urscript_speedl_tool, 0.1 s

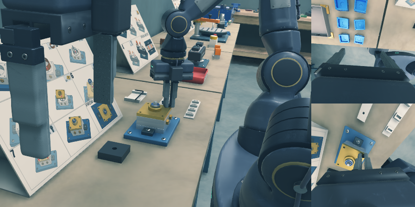R 61 326 844, 1 100 -2, 96 0 28, 7. L -65 118 268, 0 100 0, 28 0 96, 110. Base. Camera 402, 2 36 93, 100 -7 0

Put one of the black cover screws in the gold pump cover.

speedl(in_tool([0.000, 0.001, 0.000, 0.07, -0.01, 2.01]), a=5) # right
rq_move(254) # right
speedl(in_tool([0.000, 0.000, 0.000, 0.00, 0.00, 0.00]), a=5) # left
rq_move(0) # left
set_base([0.000, 0.000, 0.00])
